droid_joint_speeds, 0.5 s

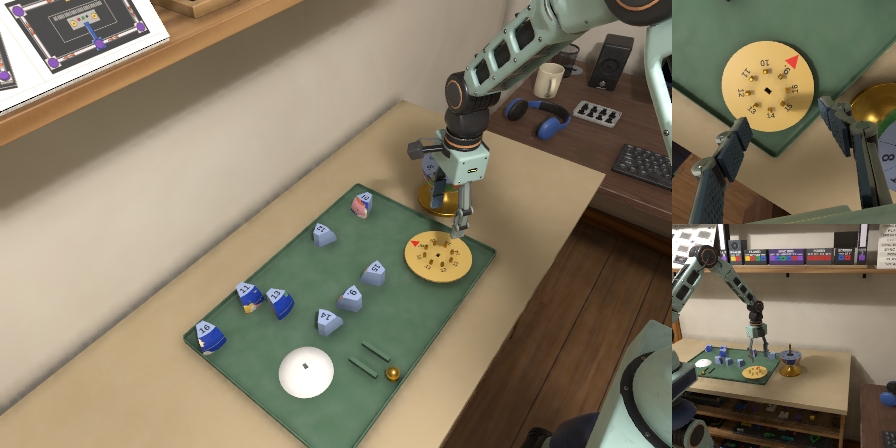R joints 26 37 -3 104 3 38 -87, 463 -232 117, 1 0 -100, 83 -55 0, 81. Torso joints 430. Base. Camera 198 425 791, 45 -53 -72, -78 -63 -3

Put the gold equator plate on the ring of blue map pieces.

[-0.11, 0.12, -0.05, 0.11, 0.08, -0.24, 0.32, 0.41, 0.000, 0.000, 0.000, 0.000]
